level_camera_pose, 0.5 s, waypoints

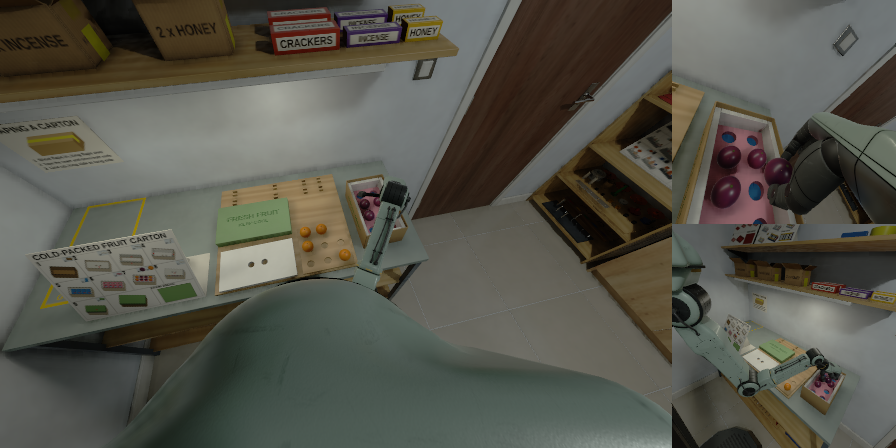R 201 715 575, 4 99 13, 33 -14 93, 25, tips 19 25 148, 20 85 150, 8 54 76, -13 52 67. Base. Head -12 57. Camera 890, 0 84 54, 100 0 0
R550679394504599513533486593025t500500500i500500500m500500500r500500500 B500500500 E500500

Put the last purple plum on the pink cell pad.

R554694396505599514534485593010t500509499i501491498 E499500
